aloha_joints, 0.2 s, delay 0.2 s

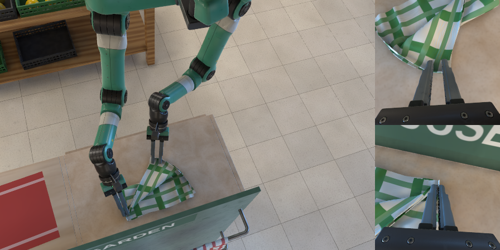R joints 20 13 87 -156 64 -35, 481 -284 1163, 67 14 -73, 20 -98 0, 3. L joints -59 12 92 156 76 42, 313 -128 1157, 57 -17 -80, -29 -96 1, 17. Torso joints 621. Base. Camera 810 -250 2488, -41 19 -89, 27 96 8
[-1.023, 0.215, 1.598, 2.720, 1.327, 0.735, 0.21, 0.356, 0.234, 1.522, -2.724, 1.124, -0.616, 0.04, 0.621, 0.000, 0.000, 0.000]

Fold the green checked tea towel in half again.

[-1.043, 0.196, 1.688, 2.714, 1.413, 0.726, 0.71, 0.355, 0.235, 1.521, -2.727, 1.120, -0.614, 0.00, 0.621, 0.000, 0.000, 0.000]
